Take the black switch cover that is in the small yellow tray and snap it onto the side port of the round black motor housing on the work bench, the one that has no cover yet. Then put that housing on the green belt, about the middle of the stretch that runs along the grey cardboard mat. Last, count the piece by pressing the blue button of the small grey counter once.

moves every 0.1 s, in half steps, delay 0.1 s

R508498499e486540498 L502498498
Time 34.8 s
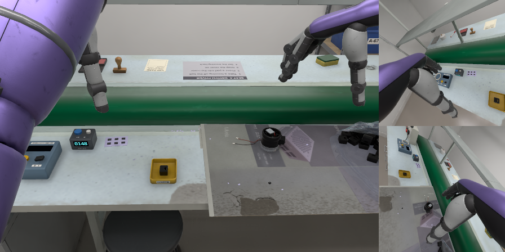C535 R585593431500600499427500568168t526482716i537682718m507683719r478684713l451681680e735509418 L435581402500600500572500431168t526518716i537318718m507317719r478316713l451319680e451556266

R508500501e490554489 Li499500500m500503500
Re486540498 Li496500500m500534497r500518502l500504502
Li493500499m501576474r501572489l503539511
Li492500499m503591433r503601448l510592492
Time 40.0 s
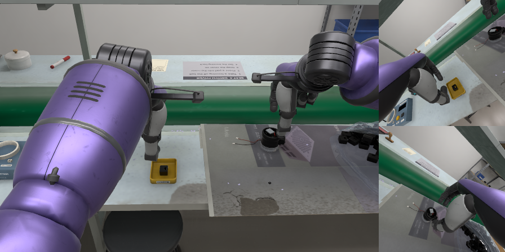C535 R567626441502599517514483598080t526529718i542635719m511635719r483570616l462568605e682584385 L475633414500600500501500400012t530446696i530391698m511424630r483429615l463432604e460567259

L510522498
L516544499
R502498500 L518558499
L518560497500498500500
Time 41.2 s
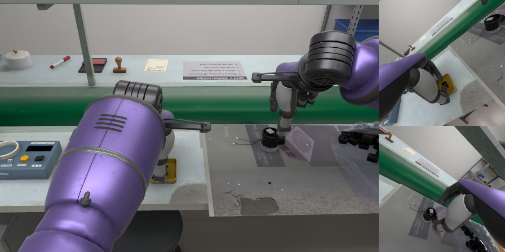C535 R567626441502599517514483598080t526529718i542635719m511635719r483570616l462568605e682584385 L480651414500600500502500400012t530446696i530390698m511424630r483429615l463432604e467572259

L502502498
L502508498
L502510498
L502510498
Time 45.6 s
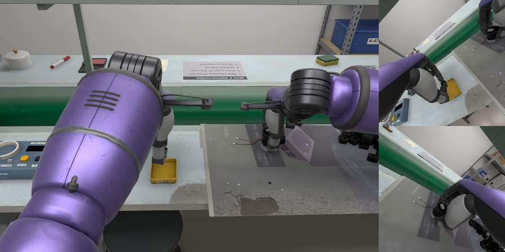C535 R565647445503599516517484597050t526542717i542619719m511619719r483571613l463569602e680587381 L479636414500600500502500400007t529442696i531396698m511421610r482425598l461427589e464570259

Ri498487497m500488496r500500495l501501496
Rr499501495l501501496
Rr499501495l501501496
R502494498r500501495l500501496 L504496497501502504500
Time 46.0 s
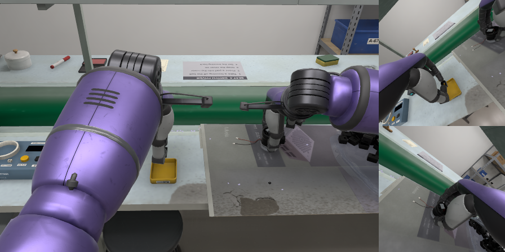C535 R565647445503599516517484597049t526543717i541619719m511618718r483571606l463570596e680587381 L480636414500600500502500400007t529442696i531396698m511421610r482425598l461427589e464570259

R502488498r500501495l500501496 L508494499502506510500
R502478500r500501495l500501496 L514492498503510518500
R502468500 L516492497504512526500
R502458498t502524494r499502498l500502498 L518492497503516530500
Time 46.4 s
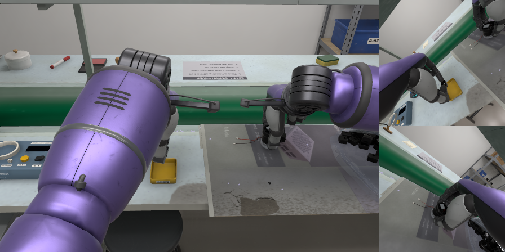C535 R565644445502599516516484597049t526543717i541618719m511618718r483572600l462572591e681586381 L480635414491600502496501400007t529442696i531396698m511421610r482425598l461427589e464570259

R500450498e471498523 L520492497503518532500
R492444499498502502500r499503498e464498526 L520490497503518534500t503483493i502515493r500499499
R482444501497502505500 L520492497503518534500
R470450501495502507500 L520492497503518532500
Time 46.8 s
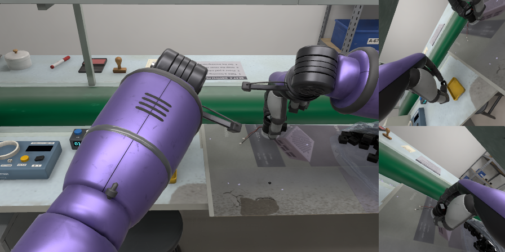C535 R563633445501599516517484597049t526543717i541618719m511618718r482574598l461574589e679586384 L482633414466594508483502401007t530442696i530396698m511421610r482425598l461427589e464570260

R458460501495504509500 L519494495503518532500
R449470500494506511500 L517496495503518532500e496488515
R446474503494506513500 L517496495503518532500e494488515
R445476501494504513500 L515496495501516532500
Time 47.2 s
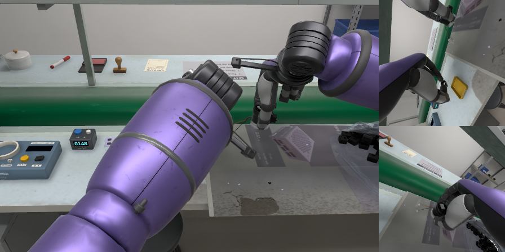C535 R553625446493599511522490597049t526543717i541618719m511618718r482575598l461574589e670587385 L485631414445582516470499404007t530442696i530396698m511421610r482425598l461427589e464570260

R447476500496504513500 L519496493501516530500
R447476500496506515500 L517494495503518532500
R447476498497506517500e442502503 L515496494503518532500
R447476498496504515500 L513498494501518532500
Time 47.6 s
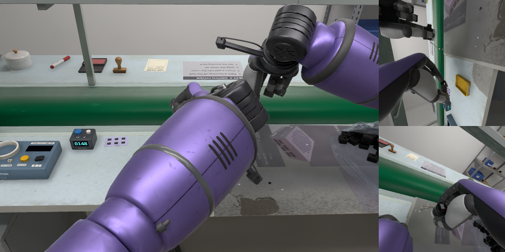C535 R540621446484599507527498596049t526543717i541618719m511618718r482575598l461574589e659590384 L487629414429566527459493409007t530442696i530396698m511421610r482425598l461427589e464569260

R447476500496504515500 L514496496501518530500
R447476500494504515500 L514498496503518530500
R447476498496504515500 L511498494503516532500
R447476500496506515500 L511498492503516532500
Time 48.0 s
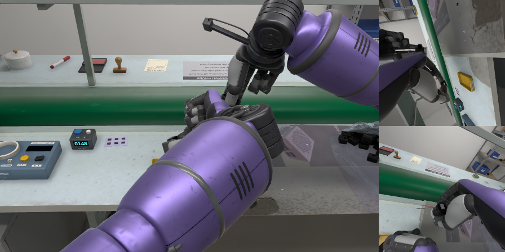C535 R527616446474597503530505595049t526543717i541618719m511618718r482575598l461574589e649590383 L489627414420546538450484415007t530442696i530396698m511421610r482425598l461427589e464569260

R449478500496506515500 L511498494503518532500e489488510
R447476500496504515500 L511498494503518532500e489486510
R447476498496504515500 L509498494503516532500e491488509
R447476498497506517500 L509498494503516532500
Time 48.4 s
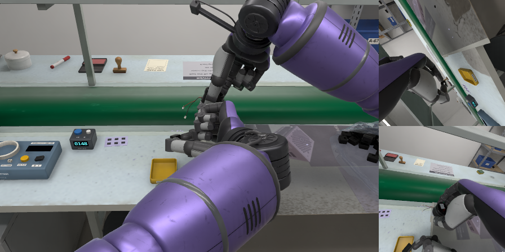C535 R515611446465594500533512594049t526543717i541618719m511618718r482575598l461574589e638591381 L491625414417524550445474421007t530442696i530396698m511421610r482425598l461427589e462568260

R447478500497506517500e457486521 L509498494501518532500
R447478498496504515500e464478540 L508496497501518532500
R450476502494504515500e461480533 L506496497503516532500
R449476500494504515500e463478534 L507498495503516532500
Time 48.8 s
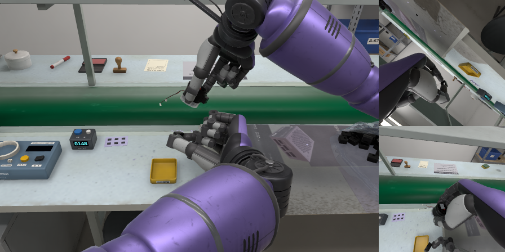C535 R502607446455589499535519592049t526543717i541618719m511618718r482575598l461574589e631589383 L493623414421502561443461427007t530442696i530396698m511421610r482425598l461427589e460566260

R447476498494504515500e463476534 L507496495503518532500
R447478498494504515500e462478528 L506496497503518532500
R447478498494504515500e467474534 L504498497503516532500
R447476500494504515500e464476526 L503496495503516532500
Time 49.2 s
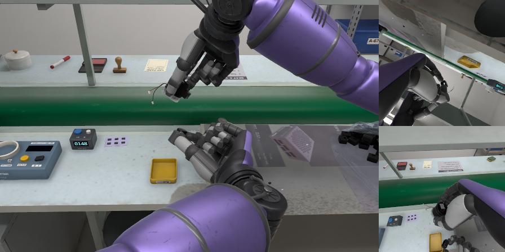C535 R489602446446584496536527589049t526543717i541618719m511618718r482575598l461574589e625585389 L495622414432481570445450433007t530442696i530396698m511421610r482425598l461427589e457564260

R449476500494504515500e464476526 L504494497503518532500
R453478497494504515500e471476531 L498492500503518532500
R457480499496504513500e469480521 L491486508503516532500
R466484501496502511500e469486509 L472470529502512528500
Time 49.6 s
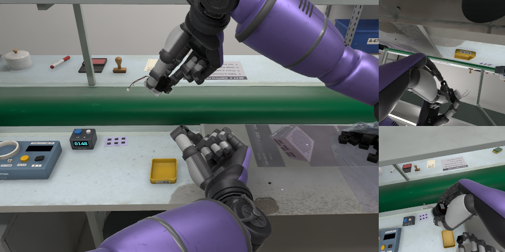C535 R477597446437578496537535586049t526543717i541618719m511618718r482575598l461574589e619581394 L496619415449463577451439438007t530442696i530396698m511421610r482425598l461427589e453560261

R471488498496502511500e479484518 L455458548501510520500
R482490499e488480526 L450452555
R492494499e492480526 L455458548
Re492486515 L468466538498500498500
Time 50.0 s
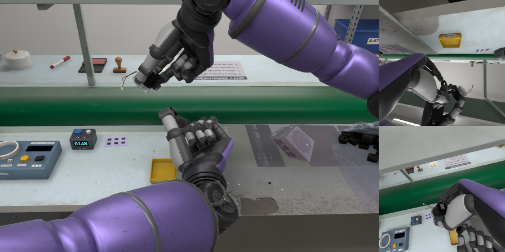C535 R471595446433574495537539585049t526543717i541618719m511618718r482575598l461574589e616578397 L487611425459456580455434440007t530442696i530396698m511421610r482425598l461427589e447552265

R504494497500498502500 L474472528
L479478522
R502498500 L482484517
L493490507
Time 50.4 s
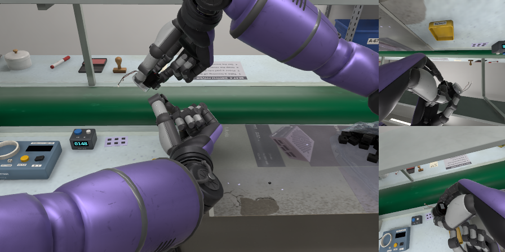C535 R471594446433574495536539585049t526543717i541618719m511618718r482575598l461574589e618577399 L481606431458457580455433440007t530442696i530396698m511421610r482425598l461427589e445547268

L500494500
hold
hold
hold
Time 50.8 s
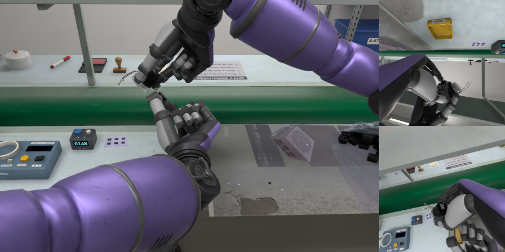C535 R470595446433574495536539585049t526543717i541618719m511618718r482575598l461574589e618577399 L480605432458457580455433441007t530442696i530396698m511421610r482425598l461427589e444546268

hold
hold
hold
L502498500500500502500
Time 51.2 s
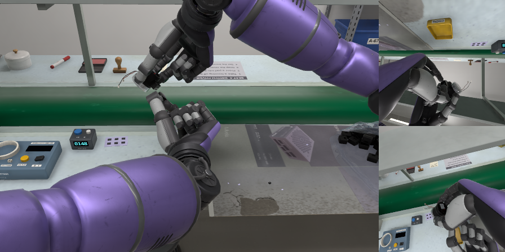C535 R470595446433574495536539585049t526543717i541618719m511618718r482575598l461574589e618577399 L480605432458457580455433441007t530442696i530396698m511421610r482425598l461427589e444546268

Li503514494
hold
L504496497
hold
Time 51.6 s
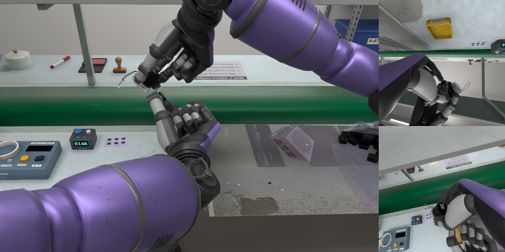C535 R470595446433574495536539585049t526543717i541618719m511618718r482575598l461574589e618577399 L480605432458456580455433440007t530441696i531395699m511421610r482425598l461427589e445546268

hold
hold
hold
hold
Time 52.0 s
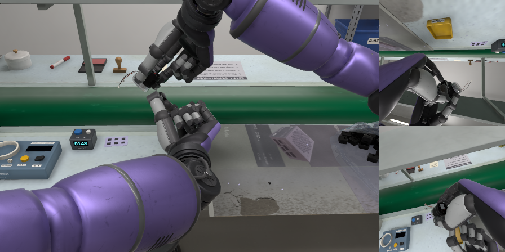C535 R470595446433574495536539585049t526543717i541618719m511618718r482575598l461574589e618577399 L480605432458457580455433441007t530441695i531395699m511421610r482425598l461427589e445546268

hold
L500496502502498500500
L499494506504498499500
L499492508504498501500
L499492506502498502500
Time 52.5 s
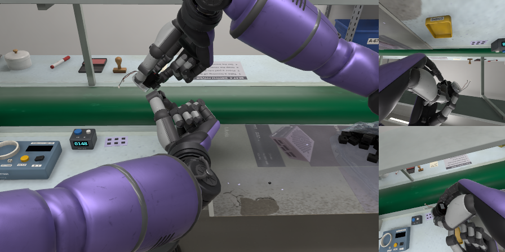C535 R470595446433574495536539585049t526543717i541618719m511618718r482575598l461574589e618577399 L480604433458455579456434439007t530441695i531395699m511421610r482425598l461427589e446547269

L497494505
L496494503
L496492503
L497492505
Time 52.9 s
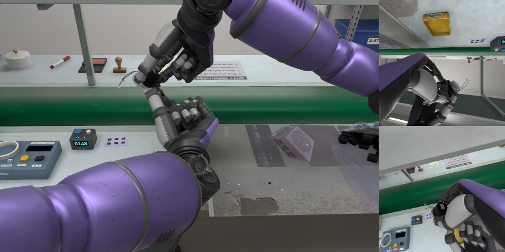C535 R470595446433574495536539585049t526543717i541618719m511618718r482575598l461574589e618577399 L479603435457454578457435438007t530441695i531395699m511421610r482425598l461427589e446547270

L495492505i502516492
L497494507
L503496508
L509496507
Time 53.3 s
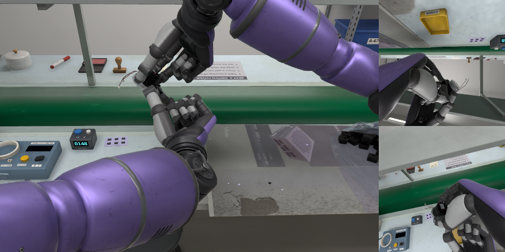C535 R470595446433574495536539585049t526543717i541619719m511618718r482575598l461574589e618577399 L477603436457454578457435438007t531441695i530395699m511421610r482425598l461427589e446546270

L509494507e514498522
L511496506
L511494508501494496500
L512492510506484489500
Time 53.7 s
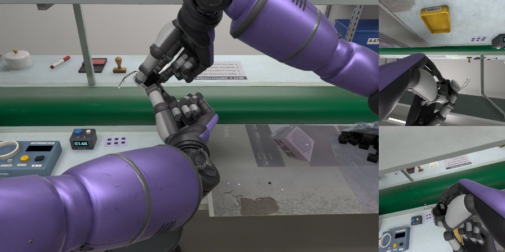C535 R471595447433574495536539585049t525544717i542619719m511618719r482575598l461574589e618578399 L479602438456454578457435437007t531441695i530395699m511421610r482425598l461427589e447546272

L514492510508476485500
L516494510507474483500
Rt505523495m499488497 L509494507506478485500
L505494503505486491500
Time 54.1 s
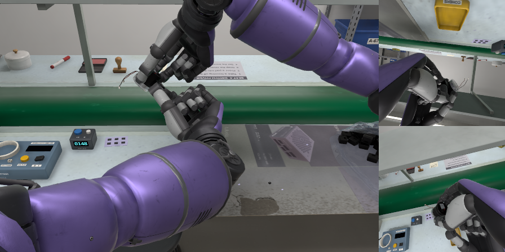C535 R471595447433574495536538585049t525544717i542619719m511619719r482575598l461574589e618577399 L479601440439456566462443427007t530441695i530395699m511421610r482425598l461427589e458553276

L500494500
L498494498500500498500
L496494499
L496494499
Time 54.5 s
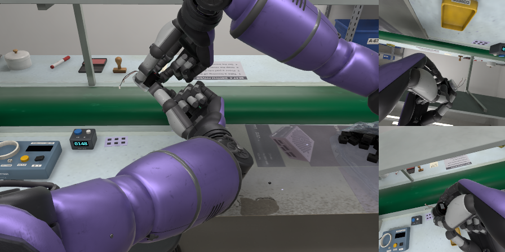C535 R471595446433574495536538585049t526544717i542619719m510618719r482575598l461574589e618577399 L478601440435457563464445425007t530441695i530395699m511421610r482425598l461427589e462555277

L496494501
L496494501
L496494501
L496494501
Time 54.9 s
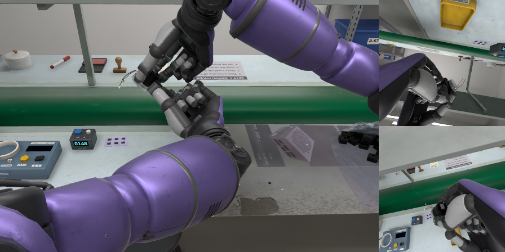C535 R470594446433574495536539585049t527544717i542619719m510618719r482575598l461574589e618577399 L477600440435457563464445425007t530441696i530395698m511421610r482425598l461427589e461555277

L496494503
hold
hold
hold
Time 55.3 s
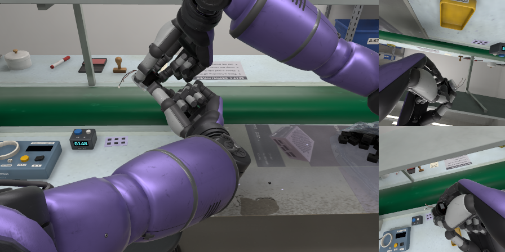C535 R470594447433574495535538585048t527544717i542619719m510618719r482575598l461574589e617577399 L477600440435457563464445425007t530441696i530395698m511421610r482425598l461427589e461555277

Lt500492497i501508497
R503500495498502500500 L498496498t501500500i500501500
L500496498t500502500i500498500
Rt501524494i498486497 L502498498t500503500i500497500
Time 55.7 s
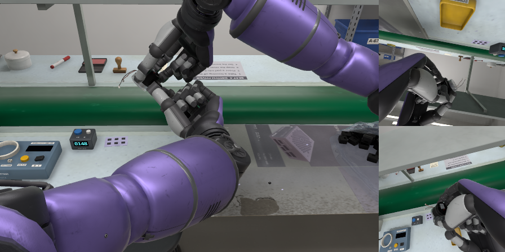C535 R470594447432573495536539585048t527543717i542619719m510617719r482575598l461574589e617577399 L477600440435457563464445425008t531442696i530396698m511421610r482425598l461427589e461555277

L504498497t500504500i500495500
L507500495t500507500i499492500m500501505r500501503l500501503
L511504492t498512502i498487501m500501510r500500506l502505505e510498511
R504498497 L514508488m500501510r500502506l501502507
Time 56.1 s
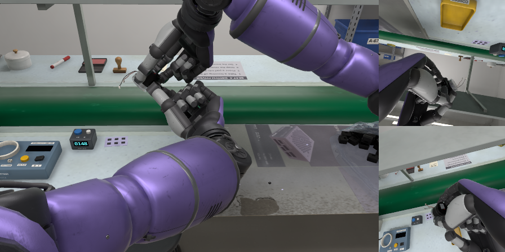C535 R470595446432574495536539585048t526543717i542618719m510617719r482575598l461574589e617578398 L478601439435457563464445425018t530449696i530388698m511422613r483425600l461428591e461555277

R512500502502498498500 L528518473500500502500i499495501m499500510r500504510l502503506
R528504508503496495500 L544532457m499501509r500503509l501501509
R551510514507492491500 L558546442500500500500m500501507r499499506e530534485
R572518521508488487500 L561550438501498496500r500500504l501500503e536538484
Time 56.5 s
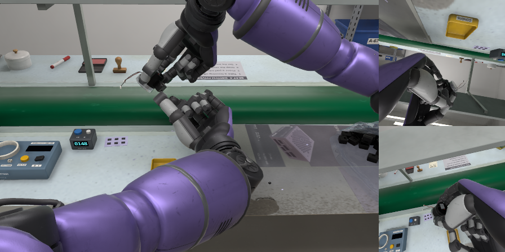C535 R474596448435576495536537586048t526543717i542618719m510617719r482575598l461574589e619578399 L485606433435458563463444425029t528457698i528380700m511423627r483429612l462432601e463558275

R587524527510486484500 L540544449503492483500m500500502l501500502e536536486
R596528529510486484500 L513532468502488471500r500501502
R596526529509486482500e573484537 L486516490503486467500r500501501
R594526530509484482500e569478538 L472504502503486465500
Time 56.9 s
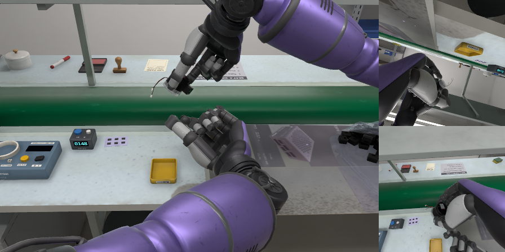C535 R494602453445583495530525592048t526543717i542618719m510617719r482575598l461574589e635577405 L490616423426468559459451423029t529457698i528380700m511424629r483429615l463432604e468565270

R594526530511484480500e568476534 L463498510503488465500
R596528529509486480500e566476530 L457494513501488465500
R596526527509486482500e565474526 L454492515501488465500
R596530527509486482500e565474524 L456490517502490463500
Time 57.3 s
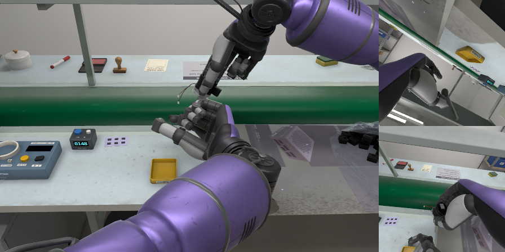C535 R515609460457590497522514597048t526543717i542618719m510617719r482575598l461574589e655573412 L480617425414489550456463418029t529457698i528380700m511424629r483430615l463432604e468566269

R596528529511486482500e562470522 L456490515505490465500
R596528527511486480500e560468521 L454490514503490465500
R593526526509488480500e558466519 L452490514503490465500
R594528528509488482500e557464517 L452490516503490465500
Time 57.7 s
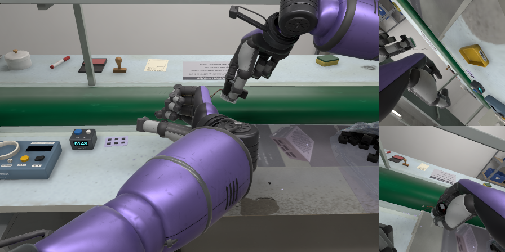C535 R536615467470595501511503599048t526543717i542618719m510617719r482575598l461574589e675566416 L470618429410513542456476414029t529457698i528380700m511424629r483430615l463432604e464564268

R596530527511488480500e557462515 L454492515503488465500
R596528527511488480500 L452490516503488467500
R594526528511488482500 L452490516505490467500
R595530525509486482500 L449492512505490465500
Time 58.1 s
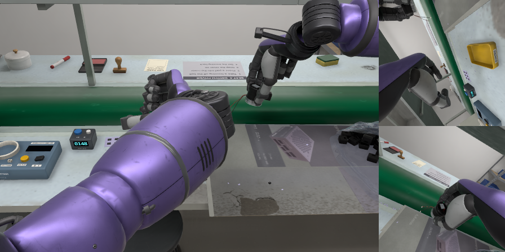C535 R558622474483598507501493600048t526543717i542618719m510617719r482575598l461574589e693555419 L459618432413536534460488409029t529457698i528380700m511424629r483430615l463432604e461562268

R596530527509488482500 L448492514505490465500
R592532532509488482500e538458512 L448490514503490465500
R576540547510490484500e522470511 L448492514503488465500
R556550562506494489500e501492506 L448492514505488465500
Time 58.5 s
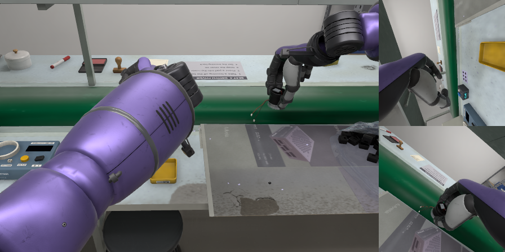C535 R578630481494599513488486598048t526543717i542618719m510617719r482575598l461574589e708543420 L448618435423558527467500406029t529457698i528380700m511424629r483430615l463432604e457558269

R531554568503498493500e478516503 L446492515505490465500
R511548569 L445494513505490465500
R502534550 L445494513505488465500
R500522528 L445494513505488465500
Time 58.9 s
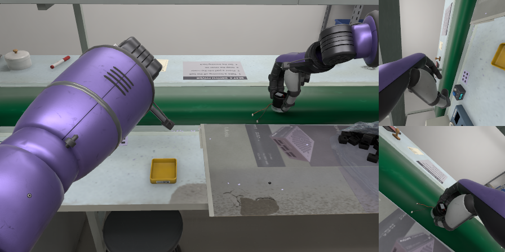C535 R584642496499599514485486598048t526543717i542618719m510617719r482575598l461574589e709541421 L437619439440577521477509403029t529457698i528380700m511424629r483430615l463432604e453554270

R500518512 L445492513505488465500
R498518502 L445494511505488465500e489460532
R498518498 L443496511505488467500
R499514496 L441496511505488467500
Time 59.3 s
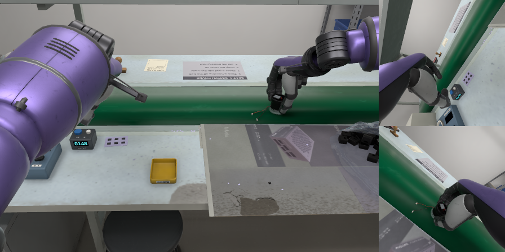C535 R584647499498599514485486598048t526543717i542618719m510617719r482575598l461574589e707543421 L426619442461590517489514402029t529457698i528380700m511424629r483430615l463432604e449547273

R501508496 L445496509505488465500
L447494509505488465500
L448494506505488469500
L452496504506488473500
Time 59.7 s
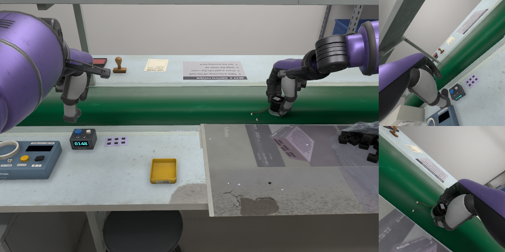C535 R584648499498599515486484598048t526543717i542618719m510617719r482575598l461574589e707545420 L416620445486598515502515401029t529457698i528380700m511424629r483430615l463432604e448538280

L468498501505490481500
L482496499505492491500
L497496496e521474541
L501496494501498504500
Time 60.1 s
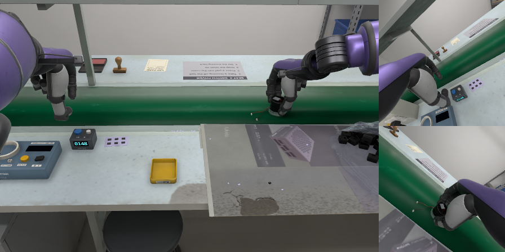C535 R584648499498599515486484598048t526543717i542618719m510617719r482575598l461574589e707545420 L410619446500599516510516402029t528457698i528380700m511424629r483430615l463432604e449532286

L501494492501498504500
hold
hold
hold
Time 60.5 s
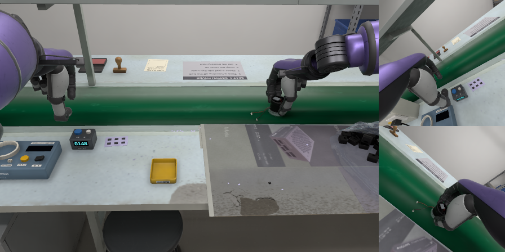C535 R584648499498599515486484598048t526543717i542618719m510617719r482575598l461574589e707545420 L409620446498599517510517402029t529457698i528380700m511424629r483430615l463432604e448532285

hold
hold
hold
hold
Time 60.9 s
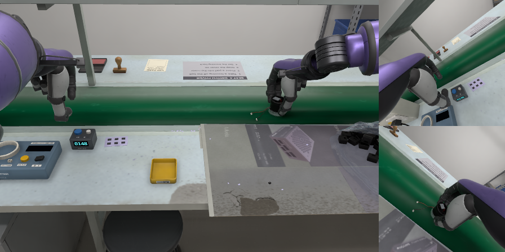C535 R584648499498599515486484598048t526543717i542618719m510617719r482575598l461574589e707545420 L409620446498599517510517402029t528457698i528380700m511424629r483430615l463432604e448532285

hold
hold
hold
hold
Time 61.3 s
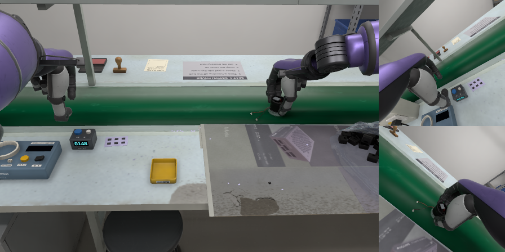C535 R584648499498599515486484598048t526543717i542618719m510617719r482575598l461574589e707545420 L409620446498599517510517402029t529457698i528380700m511424629r483430615l463432604e448532285

hold
hold
hold
hold
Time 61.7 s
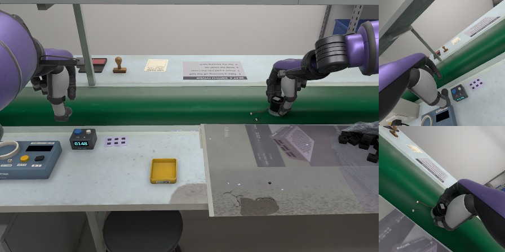C535 R584648499498599515486484598048t526543717i542618719m510617719r482575598l461574589e707545420 L409620446498599517510517402029t528457698i528380700m511424629r483430615l463432604e448532285

hold
hold
hold
hold
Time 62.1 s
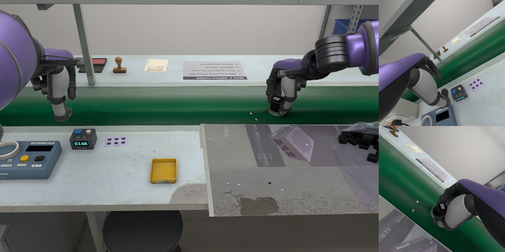C535 R584648499498599515486484598048t526543717i542618719m510617719r482575598l461574589e707545420 L409620446498599517510517402029t528457698i528380700m511424629r483430615l463432604e448532285

hold
hold
hold
hold
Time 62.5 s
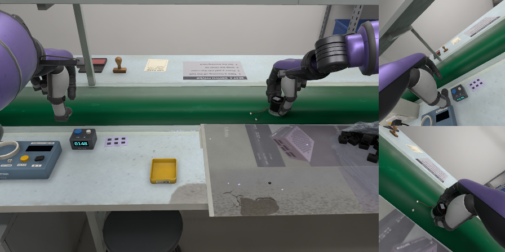C535 R584648499498599515486484598048t526543717i542618719m510617719r482575598l461574589e707545420 L409620446498599517510517402029t528457698i528380700m511424629r483430615l463432604e448532285

hold
hold
hold
hold
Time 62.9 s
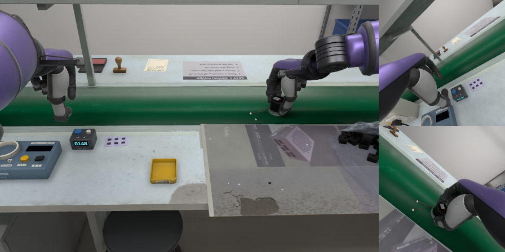C535 R584648499498599515486484598048t526543717i542618719m510617719r482575598l461574589e707545420 L409620446498599517510517402029t528457698i528380700m511424629r483430615l463432604e448532285

hold
hold
hold
hold
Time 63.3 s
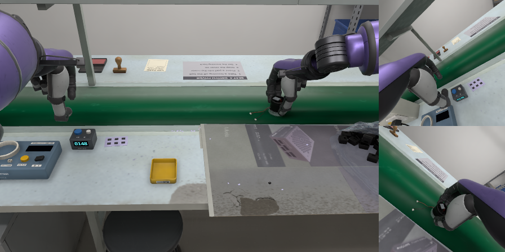C535 R584648499498599515486484598048t526543717i542618719m510617719r482575598l461574589e707545420 L409620446498599517510517402029t528457698i528380700m511424629r483430615l463432604e448532285

hold
hold
R502502498500498500500t501515497i498491498m501493498
Rt500504500i500498500m500498500l501500500
Rt500499500i500501500m500501500l500500501
